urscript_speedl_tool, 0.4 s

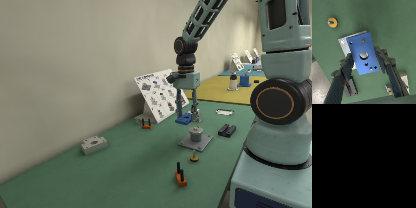R 109 267 667, -1 100 0, -78 -1 62, 53. Base. Camera 400, -2 30 95, 100 8 0

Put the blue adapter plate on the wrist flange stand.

speedl(in_tool([-0.058, -0.068, 0.064, 0.01, 0.01, -0.08]), a=5)
rq_move(174)
set_base([0.000, 0.000, 0.000])
